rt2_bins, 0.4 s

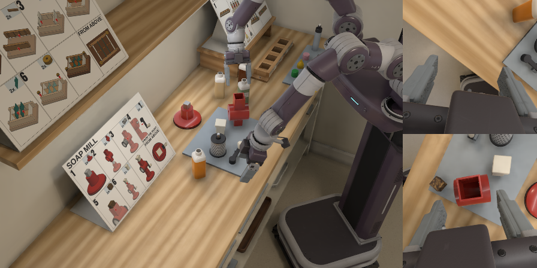R 433 -290 211, 9 50 -86, 98 -18 -1, 74. L 583 155 227, 28 -16 -95, -30 -95 7, 88. Base. Camera 990 1021 1307, -21 -68 -70, -95 30 -1

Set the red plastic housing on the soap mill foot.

0 127 130 117 128 128 128 54 128 128 128 128 128 128 17 128 128 128
